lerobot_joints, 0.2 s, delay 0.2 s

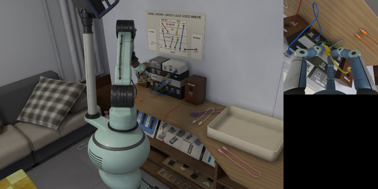R joints -44 29 103 -54 42 -13, 462 299 207, 48 -19 -86, -7 97 -25, 13, tips 0 -27 146, 8 4 137, -7 4 137. Torso joints 277. Base. Camera -715 -866 923, 61 65 -45, 70 -71 -7
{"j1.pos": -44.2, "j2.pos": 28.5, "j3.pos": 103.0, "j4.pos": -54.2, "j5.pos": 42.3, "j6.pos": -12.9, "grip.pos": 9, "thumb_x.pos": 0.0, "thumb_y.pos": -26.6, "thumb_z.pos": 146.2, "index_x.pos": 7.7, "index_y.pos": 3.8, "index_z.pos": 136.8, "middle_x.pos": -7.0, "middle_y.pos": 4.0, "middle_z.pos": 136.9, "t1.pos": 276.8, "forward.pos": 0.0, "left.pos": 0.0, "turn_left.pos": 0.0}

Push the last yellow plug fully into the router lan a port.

{"j1.pos": -43.7, "j2.pos": 24.1, "j3.pos": 110.2, "j4.pos": -68.6, "j5.pos": 38.1, "j6.pos": -23.0, "grip.pos": 0, "thumb_x.pos": 0.0, "thumb_y.pos": -20.2, "thumb_z.pos": 144.3, "index_x.pos": -0.8, "index_y.pos": -0.9, "index_z.pos": 130.1, "middle_x.pos": 1.1, "middle_y.pos": -1.1, "middle_z.pos": 130.1, "t1.pos": 276.8, "forward.pos": -0.1, "left.pos": 0.0, "turn_left.pos": 0.0}
